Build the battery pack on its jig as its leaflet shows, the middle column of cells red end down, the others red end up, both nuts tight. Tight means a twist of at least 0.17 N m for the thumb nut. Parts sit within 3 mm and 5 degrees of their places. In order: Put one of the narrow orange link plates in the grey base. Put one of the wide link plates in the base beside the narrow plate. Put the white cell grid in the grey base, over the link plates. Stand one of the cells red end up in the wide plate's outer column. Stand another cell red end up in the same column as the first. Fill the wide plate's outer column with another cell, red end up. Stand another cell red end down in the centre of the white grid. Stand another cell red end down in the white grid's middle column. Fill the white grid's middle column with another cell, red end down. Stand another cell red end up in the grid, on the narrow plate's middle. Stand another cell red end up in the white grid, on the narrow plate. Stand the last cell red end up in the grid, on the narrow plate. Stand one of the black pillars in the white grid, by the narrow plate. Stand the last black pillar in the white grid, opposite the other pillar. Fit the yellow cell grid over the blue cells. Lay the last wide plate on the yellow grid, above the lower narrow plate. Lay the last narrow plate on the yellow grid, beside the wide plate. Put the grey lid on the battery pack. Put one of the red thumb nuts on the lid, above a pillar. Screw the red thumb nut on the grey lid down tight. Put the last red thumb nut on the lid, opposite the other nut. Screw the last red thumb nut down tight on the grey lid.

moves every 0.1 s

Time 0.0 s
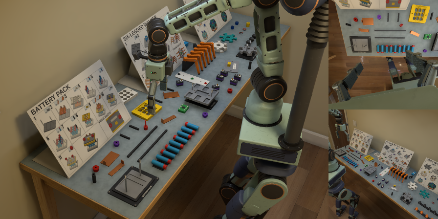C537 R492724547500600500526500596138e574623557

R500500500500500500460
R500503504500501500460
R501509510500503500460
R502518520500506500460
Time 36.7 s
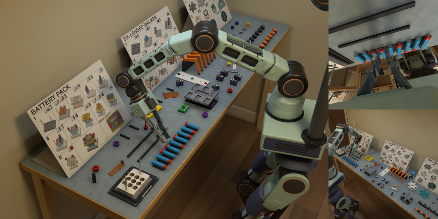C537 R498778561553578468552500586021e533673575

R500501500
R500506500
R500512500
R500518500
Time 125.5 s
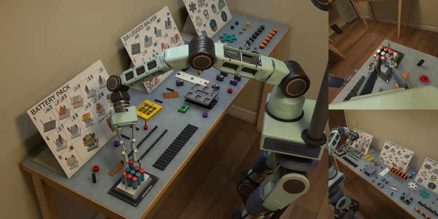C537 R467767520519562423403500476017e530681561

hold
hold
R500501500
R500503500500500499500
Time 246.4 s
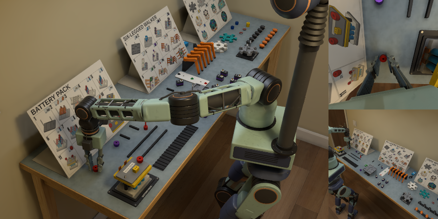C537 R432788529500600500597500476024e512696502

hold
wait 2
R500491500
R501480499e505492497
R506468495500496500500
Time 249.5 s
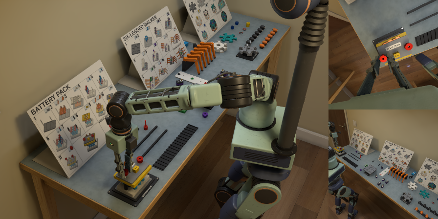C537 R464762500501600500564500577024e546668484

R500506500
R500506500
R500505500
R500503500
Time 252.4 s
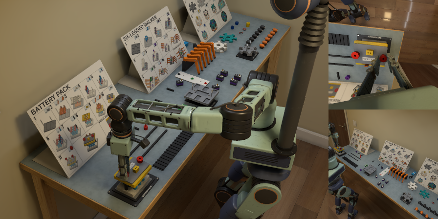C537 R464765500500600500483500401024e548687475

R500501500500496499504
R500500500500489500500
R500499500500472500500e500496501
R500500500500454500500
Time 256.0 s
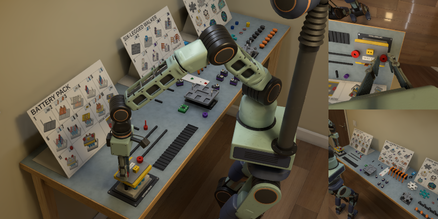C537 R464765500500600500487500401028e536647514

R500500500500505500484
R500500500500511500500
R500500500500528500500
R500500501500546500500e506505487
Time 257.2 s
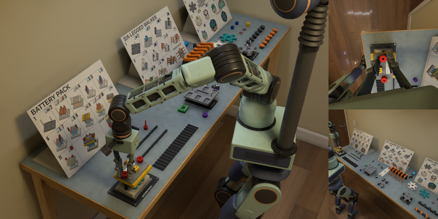C537 R464765500500600500409500542024e541655498

R500499500500555500500
R500499500500555500500e506513484
R500499500500555500500
R500499500500556500500
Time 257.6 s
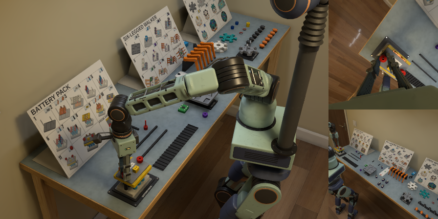C537 R464765500500600500469500595024e544660492

R500499500500556500500e505515486
R500499500500555500500
R500499500501555500500e504516486
R500499500500555500500
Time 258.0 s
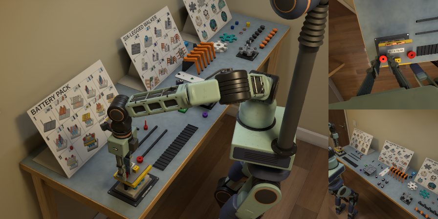C537 R464766500500600500550500587024e545666486

R500499500500555500500e503515489
R500499500500555500500
R500499500501556500500e503515490
R500499500500555500500
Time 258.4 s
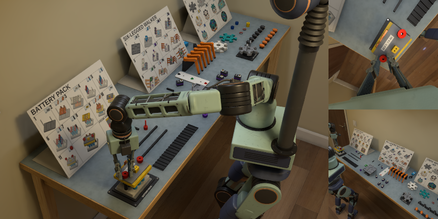C537 R464766500500600500598500521024e546673482

R501499500500555500500e502515491
R501499500500556500500
R501499500501555500500e502514493
R500499500500555500500
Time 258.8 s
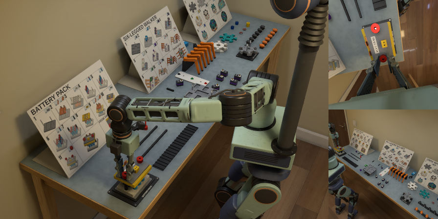C537 R464766499500600500582500442024e547679478

R500499501500556500500e501514494
R501499500500555500500
R501499500500555500500e500513495
R501499500500552500500
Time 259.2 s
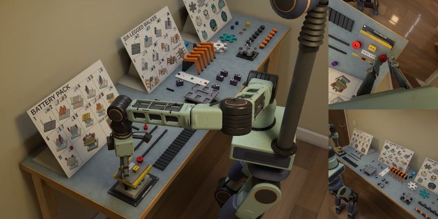C537 R464766500500600500511500401024e548684476

R501499500500531500500
R501499500500511499500
R501499500500502499500
hold
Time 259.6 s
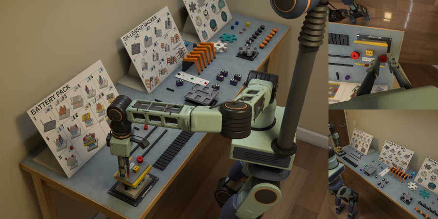C537 R464766500500600500483500401024e547686475

R501499500500499500510
R501499500500496500505
R501499500500489500500
R500500500500472500500e500497501
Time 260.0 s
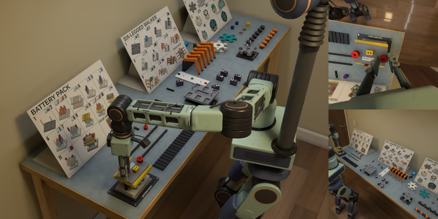C537 R464765499500600500490500400029e548685476

R499500500500454500500
R499500500500446500500e499490504
R500500501500445500500
R500500501500444500500e499489505
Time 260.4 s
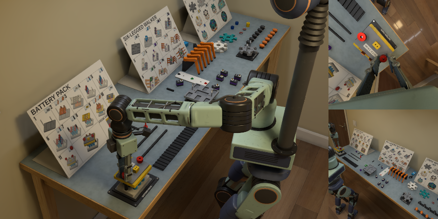C537 R464766500500600500561500421029e547681477

R500499500500445500500
R500500500500445500500
R500500500500445500500e499487507
R500500500500445500500
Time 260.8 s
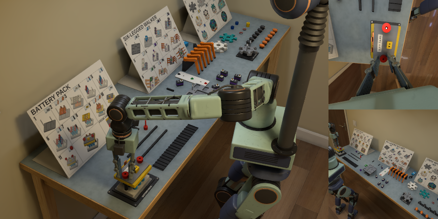C537 R464765500500600500600500491029e547675480

R500500500500444500500e499487507
R500499500500445500500
R500500500500445500500
R500500500500445500500e498486510
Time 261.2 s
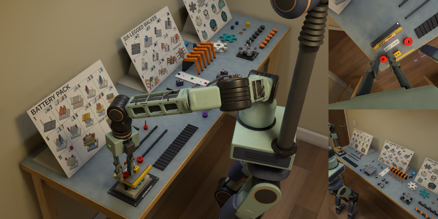C537 R464765500500600500573500569029e546668484

R500499501500446500500
R500500500500445500500e498487511
R500500500500445500500
R500500500500445500500e497487512
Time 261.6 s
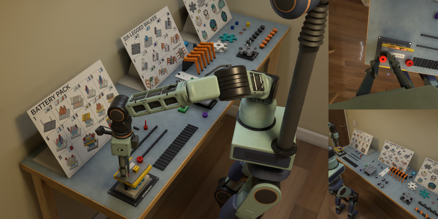C537 R464766500500600500499500600029e544662489

R500499500500445500500
R500500500500445500500e496487513
R500500500500445500500
R500500500500446500500
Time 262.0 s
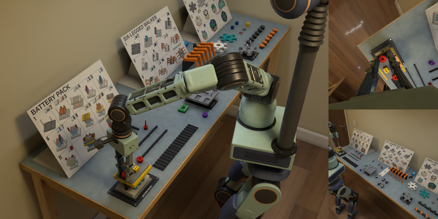C537 R464765500500600500425500566029e542657495

R500500500500445500500e495489515
R500500501500444500500
R500500500500445500500e495491515
R500499500500445500500
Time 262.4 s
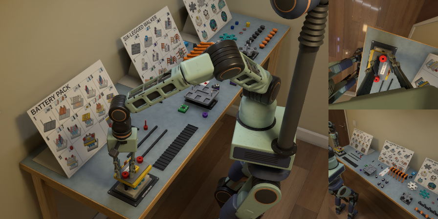C537 R464765500500600500401500489029e540652502

R500500500500445500500
R500500500500446500500e494492514
R499500500500445500500
R500500500500445500500
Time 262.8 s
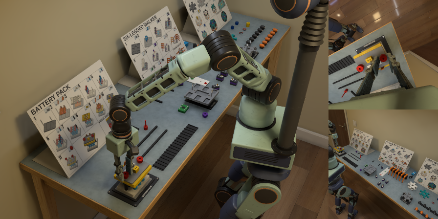C537 R464765499500600500441501419029e537648509

R500500501500449500500
R500499501500468500500
R500500500500489500500
hold
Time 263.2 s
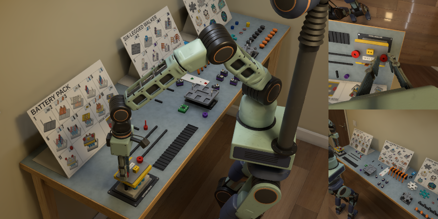C537 R464765500500600500487501401029e535647514

hold
R500500500500504500483
R500500500500511500500
R500500500500529500500
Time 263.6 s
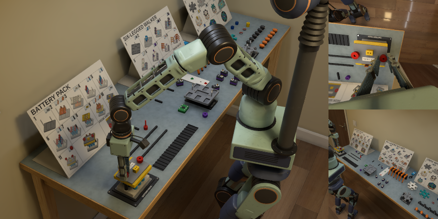C537 R464765499500600500480500402025e535647514

R500500501500546500500e506505486
R501500500500554500500
R501500500500555500500e507507483
R500500500500555500500
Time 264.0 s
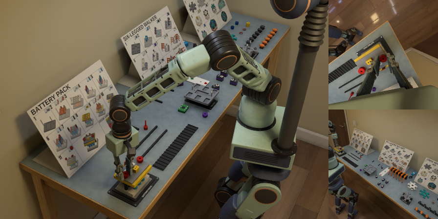C537 R464766500500600500418500442024e538649508

R500500500500555500500e507509483
R500499500500556500500
R500499499501556500500
R500499499501555500500e507511482
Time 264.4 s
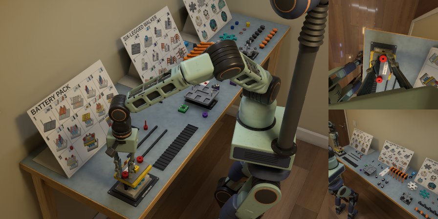C537 R464766500501600500403501522024e540653501

R500499499500554500500
R500499500500555501500e506512483
R500499500500555500500
R500499500500555500500e505514485
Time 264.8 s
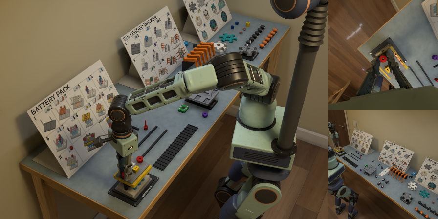C537 R464766500501600500451500587024e543658494

R500499500500555500500
R500499500500554500500
R500499500500555500500e504515485
R500499500501555500500
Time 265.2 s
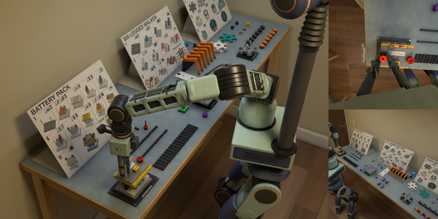C537 R464766500500600499530500595024e545664488

R500499500501556500500
R500499500500555500500e504515489
R500499500500555500500
R500499500501555500500
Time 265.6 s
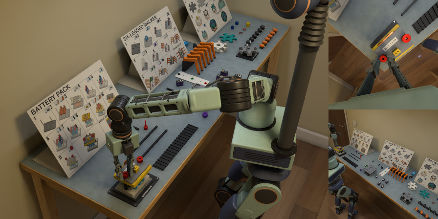C537 R464766499500600500591500541024e546671483

R500499500500555500500e503515490
R501499500500556500500
R501499500500555500500e502514492
R500499501500555500500
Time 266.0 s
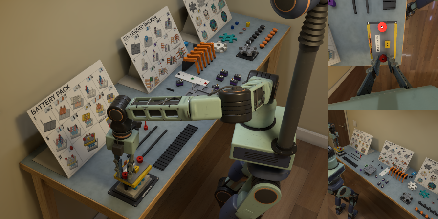C537 R464766499500600500592500460024e547677479

R500499501501555500500e501514494
R501499500501554500500
R501499500500555500500e501513494
R501499501500555500500
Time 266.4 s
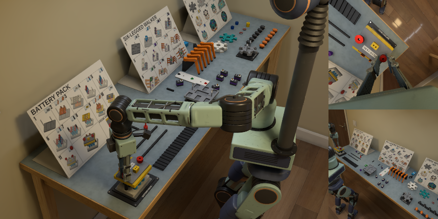C537 R464766500500600500533500405024e547682477

R501499500500552500500e499512496
R501499500500533500500
R501499500500512500500
hold
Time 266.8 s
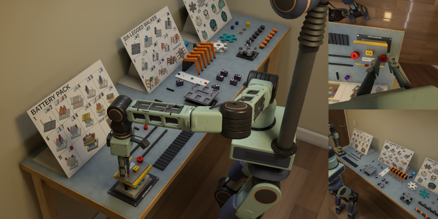C537 R464766500500600500483500401024e548686475

hold
R501499500500495500510
R501499500500488500505
R501499500500471500500e499495502
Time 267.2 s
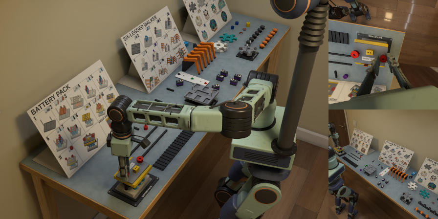C537 R464766500500600500491500400028e548685476

R500499500500454500500
R499500500500446500500e499488505
R500500500500446500500
R500500500500445500500e499489505
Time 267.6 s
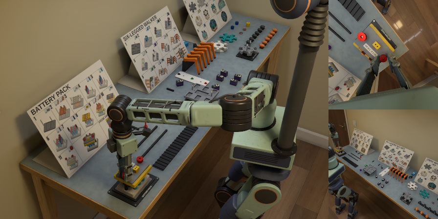C537 R464766499500600500561500421029e547680478

R500500501500445500500
R500500500500444500500
R500500500500445500500e499487507
R500500500500445500500
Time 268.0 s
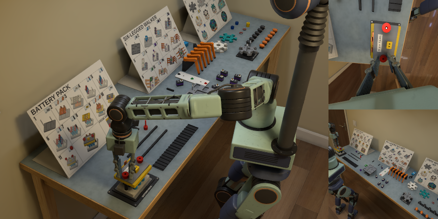C537 R464766500501600500600499492029e547674481

R499500500500445500500e499488507
R500499500500445500500
R500500500500445500500
R500500500500445501500e498486510
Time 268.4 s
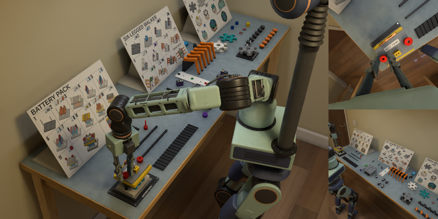C537 R464766499501600500573500568029e545668485

R500500501500445500500
R501500500500445500500e497487511
R499499500500445500500
R500499500500446500500
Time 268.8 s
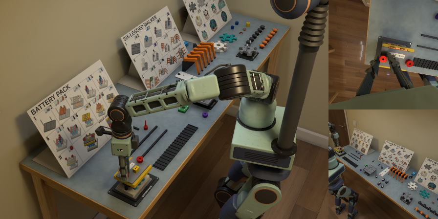C537 R464766500500600500498500600029e544662490

R500500500500445500500e496487513
R500500501500445500500
R500500500500446500500e496488513
R500500500500445500500
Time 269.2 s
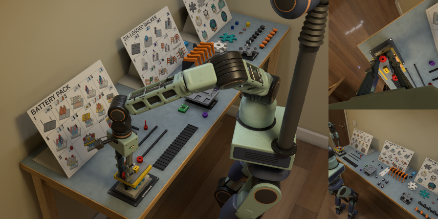C537 R464765500500600500425500566029e542656496

R500500500500445500500
R500499500500444500500e496490515
R500499500500445500500
R500500500500445500500
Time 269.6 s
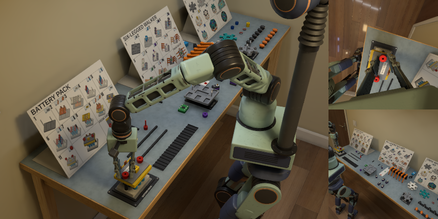C537 R464766500501600500401501489029e540652503

R499500500500445500500e494491516
R500500501500446500500
R500500500500445500500e495493515
R500500500500445500500
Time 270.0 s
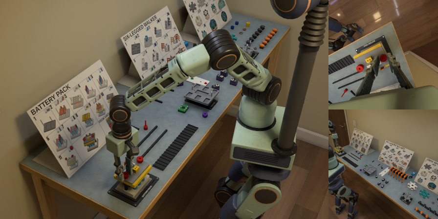C537 R464766500500600500442501419029e537648510

R500500500500449500500
R500500500500468500500
hold
hold
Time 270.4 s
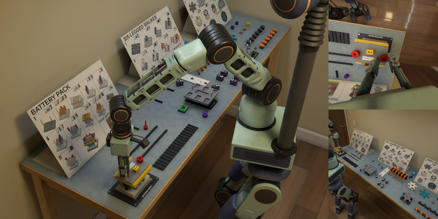C537 R464766500500600501487501401029e535647514

R500500500499500500500
hold
hold
R501500500500504500484
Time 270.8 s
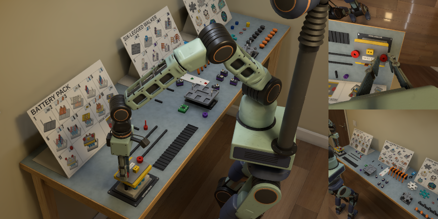C537 R464766500500600500487500401029e535646515

R501500500500511500500
R500500500500529500500
R500500501501546500500
R500500501501554500500e506507482
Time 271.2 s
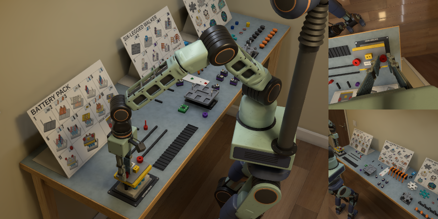C537 R464766499500600500449500414024e536647512

R500500500500555500500
R500500500500554500500e506508482
R500500500500555500500
R500500500500555500500e506510483
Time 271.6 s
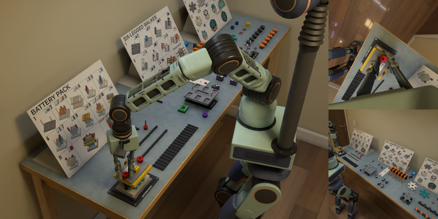C537 R464766500500600500402500480024e539650505

R500500500500555500500
R500500500501554500500
R500500500501554500500e505512482
R500500500500555500500
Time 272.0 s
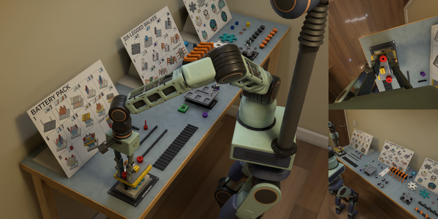C537 R464766500500600500420500559024e542655498

R500500500500555500500e505513484
R500500500500555500500
R500500500500555500500e505515485
R500500500500555500500
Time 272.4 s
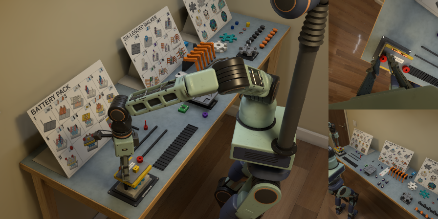C537 R464766500500600500490500600024e544661491

R500500500500554500500e504515486
R500500500500555500500
R500500500500556500500
R500500500500556500500e504516487
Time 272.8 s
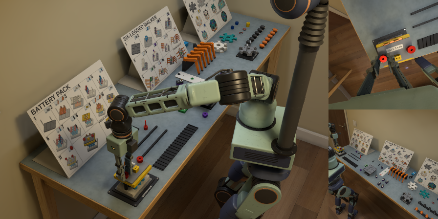C537 R464766500500600500567500574024e545666486

R500500500501555500500
R500500500501554500500
R500500500500554500500e503515491
R500500500500555500500
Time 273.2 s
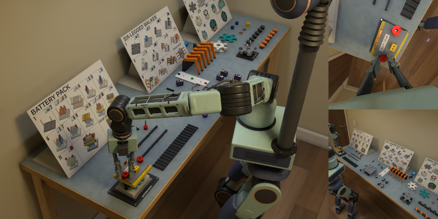C537 R464766500500600500600500502024e546673481

R500500500500556500500e502516491
R500500500500556500500
R501500500500556500500
R501500500500555500500e502514493
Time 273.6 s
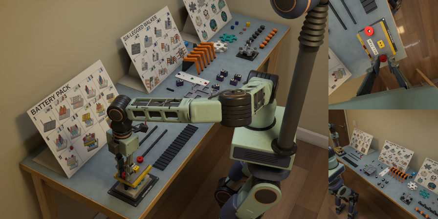C537 R464766500500600500567500426024e547679478

R501500500500554500500
R500500500501555499500e500514495
R500500500500552499500
R500499500500532500500
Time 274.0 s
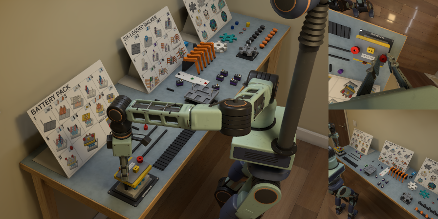C537 R464766500501600500494500400024e547684476

R500499500500512500500
hold
hold
hold
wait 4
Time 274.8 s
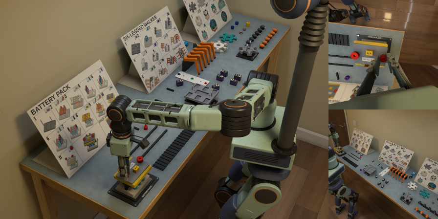C537 R464766500501600500483500401024e547685476

R500499500500494500510
R500499500500485500505e501499500
R500499500500468500500
R501500499500453500500e501491503
